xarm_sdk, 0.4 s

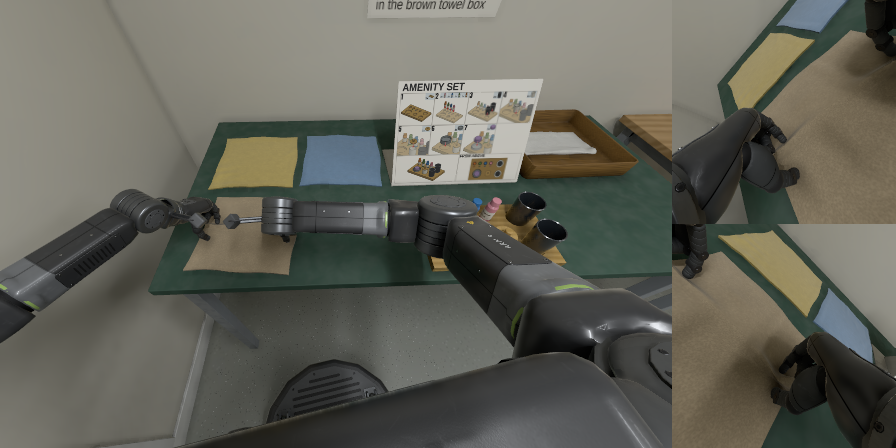R 499 33 16, -1 1 -100, 100 -9 -1, 13, tips 14 25 124, 16 62 124, 6 43 66, -10 40 59, -22 40 54. L 554 236 16, 1 0 -100, -91 41 0, 26, tips 15 -19 124, 15 -75 125, 6 -44 74, -9 -40 66, -21 -40 59. Base. Head -12 52. Camera 70 -14 596, 59 -13 -80, -21 -98 0
right.set_servo_cartesian([499.1, 32.8, 15.6, -179.6, -0.4, 84.6])
right.set_gripper_position(111)
right.move_thumb(13.9, 25.1, 124.0)
right.move_index(16.0, 61.9, 123.9)
right.move_middle(6.2, 43.4, 65.9)
right.move_ring(-9.8, 40.3, 59.1)
right.move_little(-21.5, 40.4, 53.6)
left.set_servo_cartesian([554.1, 236.2, 16.5, -179.7, 0.3, -113.9])
left.set_gripper_position(228)
left.move_thumb(14.5, -18.5, 124.5)
left.move_index(15.0, -75.0, 125.3)
left.move_middle(6.3, -43.6, 74.0)
left.move_ring(-9.5, -40.4, 65.7)
left.move_little(-21.1, -39.6, 59.3)
base.move(0.0, 0.0, 0.0)
head.move(-12.0, 52.1)

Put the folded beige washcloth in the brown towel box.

right.set_servo_cartesian([500.4, 30.7, 11.1, -179.9, -0.2, 84.4])
right.set_gripper_position(0)
right.move_thumb(16.1, 40.0, 121.6)
right.move_index(16.9, 55.1, 122.3)
right.move_middle(6.3, 45.1, 63.2)
right.move_ring(-10.2, 42.5, 55.8)
right.move_little(-21.4, 41.0, 52.2)
left.set_servo_cartesian([553.4, 236.4, 11.1, -180.1, 0.2, -113.9])
left.set_gripper_position(95)
left.move_thumb(15.3, -19.4, 124.7)
left.move_index(14.9, -68.6, 125.5)
left.move_middle(6.3, -43.7, 74.0)
left.move_ring(-9.6, -39.9, 65.3)
left.move_little(-20.9, -39.6, 59.3)
base.move(0.1, 0.0, 0.0)
